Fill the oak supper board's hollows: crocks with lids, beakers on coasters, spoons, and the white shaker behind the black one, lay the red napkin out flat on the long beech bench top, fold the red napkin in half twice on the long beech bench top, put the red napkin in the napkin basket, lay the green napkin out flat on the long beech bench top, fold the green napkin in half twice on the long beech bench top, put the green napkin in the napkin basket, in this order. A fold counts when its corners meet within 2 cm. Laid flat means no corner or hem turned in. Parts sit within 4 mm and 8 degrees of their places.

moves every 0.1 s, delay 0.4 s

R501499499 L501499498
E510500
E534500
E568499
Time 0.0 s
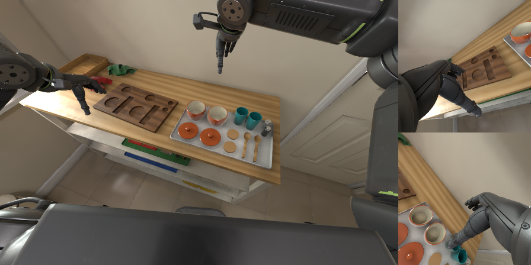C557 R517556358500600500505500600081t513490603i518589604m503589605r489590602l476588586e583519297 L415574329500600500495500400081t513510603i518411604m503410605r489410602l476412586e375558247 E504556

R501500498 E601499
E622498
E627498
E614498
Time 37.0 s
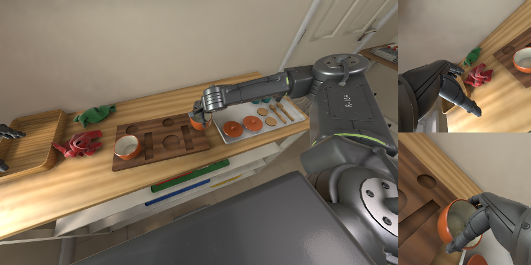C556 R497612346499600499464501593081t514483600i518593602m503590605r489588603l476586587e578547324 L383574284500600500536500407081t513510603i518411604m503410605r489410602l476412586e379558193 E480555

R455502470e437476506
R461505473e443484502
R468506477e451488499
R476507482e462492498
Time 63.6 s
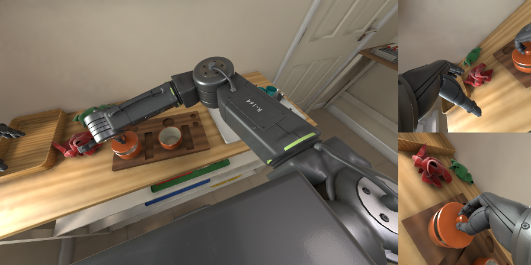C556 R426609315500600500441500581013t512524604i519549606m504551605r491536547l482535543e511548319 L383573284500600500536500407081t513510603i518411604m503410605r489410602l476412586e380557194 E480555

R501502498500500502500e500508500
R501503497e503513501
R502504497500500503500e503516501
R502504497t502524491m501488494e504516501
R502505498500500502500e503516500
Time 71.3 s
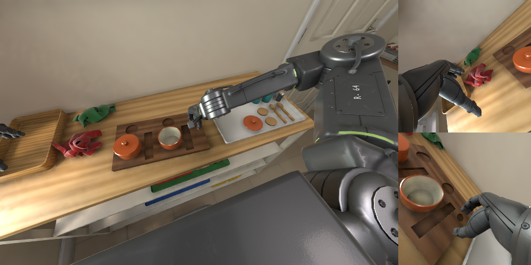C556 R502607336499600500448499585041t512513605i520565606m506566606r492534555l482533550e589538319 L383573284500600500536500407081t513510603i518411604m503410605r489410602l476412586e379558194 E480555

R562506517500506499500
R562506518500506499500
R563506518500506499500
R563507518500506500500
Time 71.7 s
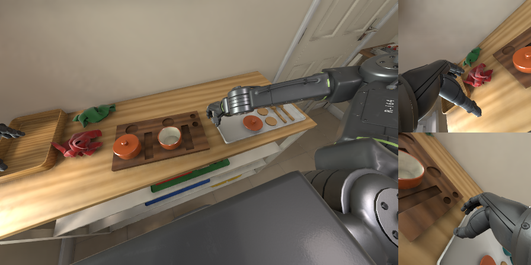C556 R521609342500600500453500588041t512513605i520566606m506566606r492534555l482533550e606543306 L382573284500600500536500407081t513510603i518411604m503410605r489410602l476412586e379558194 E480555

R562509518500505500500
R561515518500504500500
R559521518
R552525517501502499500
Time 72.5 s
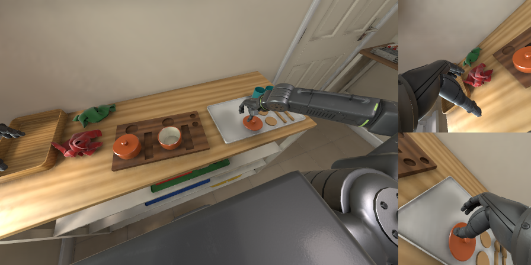C556 R558616355500600499462501593041t512513605i520566606m506566606r492534555l482533550e621552283 L382573285500600500536500407081t513510603i518411604m503410605r489410602l476412586e379557194 E480555

hold
hold
hold
hold
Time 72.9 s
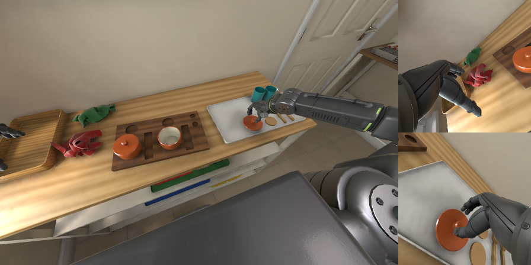C556 R569622359500600500463500593041t512513605i520566606m506566606r492534555l482533550e621552282 L382573285500600500536500407081t513510603i518411604m503410605r489410602l476412586e379557194 E480555

hold
hold
hold
R499499499
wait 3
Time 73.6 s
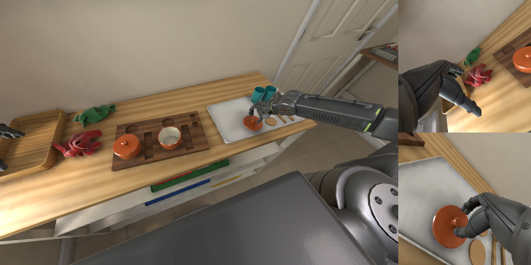C556 R570624359501600500463500593041t512513605i520566606m506566606r492534555l482533550e621552282 L382573285500600500536500407081t513510603i518411604m503410605r489410602l476412586e379557194 E480555

R500504499
R500509499t500501500i500499500m500499500
R501513499
R501514498500500501500
R501510498
hold
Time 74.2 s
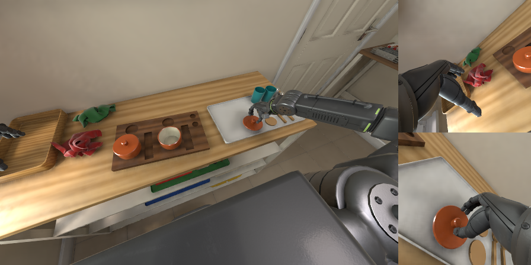C556 R570624359501600500463500593041t512513605i520566606m506566606r492534555l482533550e621552283 L382573285500600500536500407081t513510603i518411604m503410605r489410602l476412586e379557194 E480555

hold
hold
hold
Rt500505500i500494500m500494500
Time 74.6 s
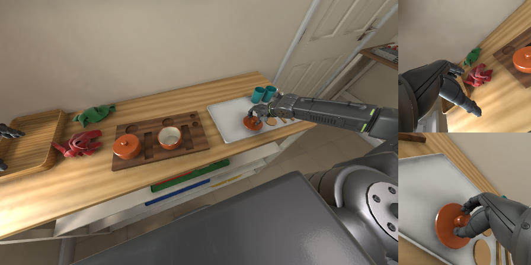C556 R570628359500600500463500593040t512513605i520565606m505565606r492534555l482533550e621552284 L382573285500600500536500407081t513510603i518411604m503410605r489410602l476412586e379557194 E480555

hold
Rt500505500i500494500m500494500
Rt500505500i500493500m500494500
Rt500505500i500494500m500494500
Rt500505500i500493500m500494500
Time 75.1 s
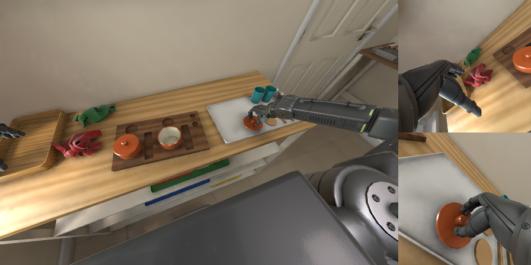C556 R570628359500600500463500593032t513517605i520561606m505561606r492534555l482533550e621552284 L382573285500600500536500407081t513510603i518411604m503410605r489410602l476412586e379557194 E480555

Rt500501500i500493500m500494500
Ri500493500m500494500
Rt500506499i500497499m500498499
Rt502517495i499495497m499496497r500500498l500500498
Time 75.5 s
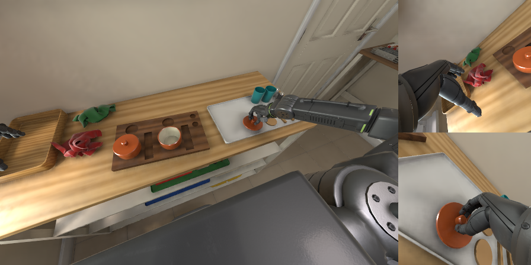C556 R570628359500600500463500593020t513521605i520554606m505554606r492534555l482533550e621552284 L382573285500600500536500407081t513510603i518411604m503410605r489410602l476412586e379557194 E480555

Rt503526491i498492496m499492495
Rt503525490i498489495m499489494r500500498l501500498
Rt502524491i498487495m500488494r500500498l501501498
Rt502523492r500500498
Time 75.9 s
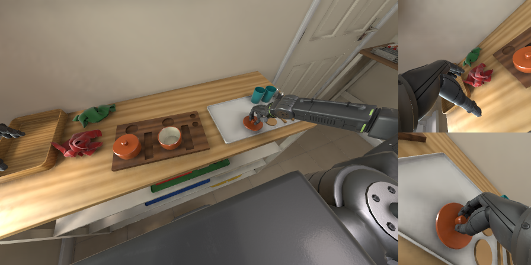C556 R570628359500600500463500593016t513522605i520550606m505552606r492534555l482533550e621552284 L382573285500600500536500407081t513510603i518411604m503410605r489410602l476412586e379557194 E480555

Rr500500498l500500498
Rt502523491i497489496r500500498l500500498
Rt501517495i497493498m499491497r500500498
Rr500500498l500500498
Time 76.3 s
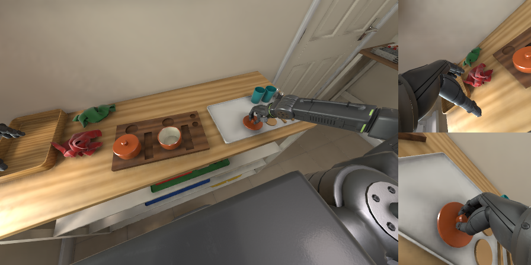C556 R570628359500600500463500593014t513524604i521549605m505552605r492534552l482534547e621552284 L382573284500600500536500407081t513510603i518411604m503410605r489410602l476412586e379557194 E480555

Rm499491496r500501498
Rl500501498
hold
R500497499
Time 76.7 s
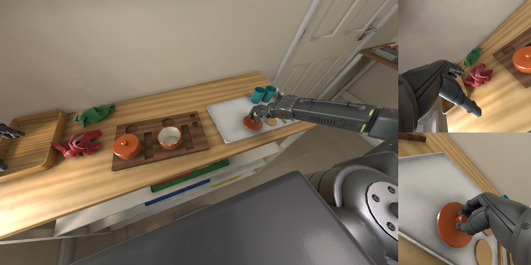C556 R570628359500600500463500593014t513524604i520550606m505552606r492534549l482534545e621552284 L382573284500600500536500407081t513510603i518411604m503410605r489410602l476412586e379557194 E480555

R500492499r500501499
R497486498
R493479496
R483476493
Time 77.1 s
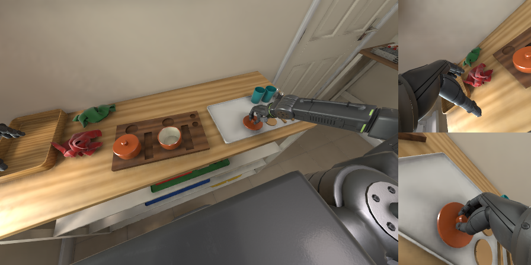C556 R570628359500600500463500593014t513524605i520550606m505552605r492535548l482535543e621552284 L382573284500600500536500407081t513510603i518411604m503410605r489410602l476412586e379557194 E480555

R470477490t501518494i498491497
R459481487t502521493i498490496m500490495
R451484486t502523492i498489496m500488495
R448485485t502524490i498488495m500488494
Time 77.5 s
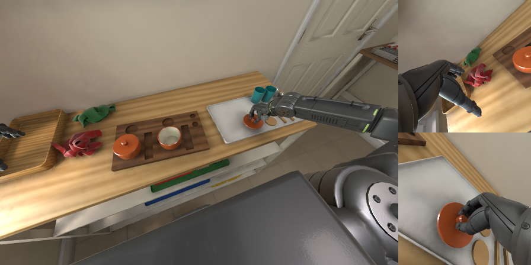C556 R568623358500600500463500593014t513524605i520550606m505552605r492536547l482535543e621552282 L382573284500600500536500407081t513510603i518411604m503410605r489410602l476412586e379557194 E480555

R446484485t502524491
R446484485
R446484485
R446484485
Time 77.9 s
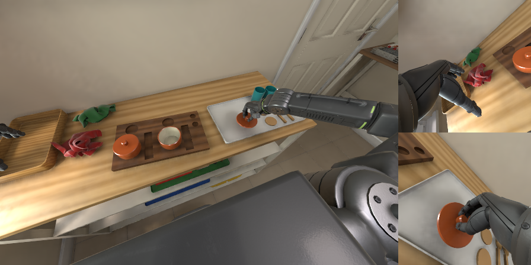C556 R554618354500600500463500593014t513524604i520549605m505552605r492536547l482535543e619551287 L382573285500600500536500407081t513510603i518411604m503410605r489410602l476412586e379557194 E480555

R446484485
R446484485e467489540
R446485485e461488541
R446485485
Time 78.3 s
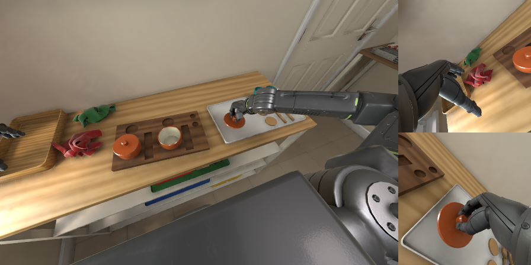C556 R538613349500600500463500593013t513524605i520549605m506552605r492536547l482535543e613548298 L382573284500600500536500407081t513510603i518411604m503410605r489410602l476412586e379557194 E480555

R446486484
R446487483
R446489482
R446491481e443487532
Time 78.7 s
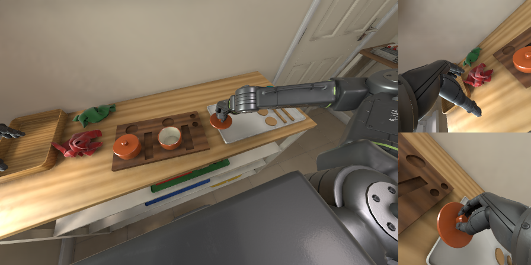C556 R521609345500600500463500593013t513524605i520549605m506552605r492536547l482535543e602545310 L382573284500600500536500407081t513510603i518411604m503410605r489410602l476412586e379557194 E480555

R446493481e438479528
R446496480e433472524
R446497480e429469518
R446498480e429472513
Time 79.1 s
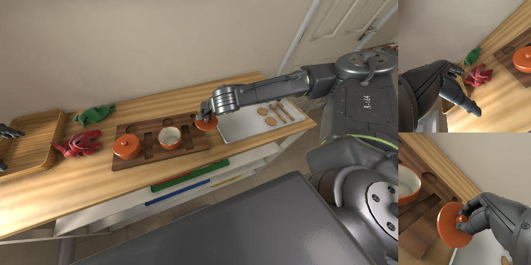C556 R504605339500600500464500593013t512524605i520549605m506552605r492536547l482535543e587543320 L382573284500600500536500407081t513510603i518411604m503410605r489410602l476412586e379558193 E480555

R448500481e430475507
R453501482e437481503
R460501484e445485499
R468500487e456487497
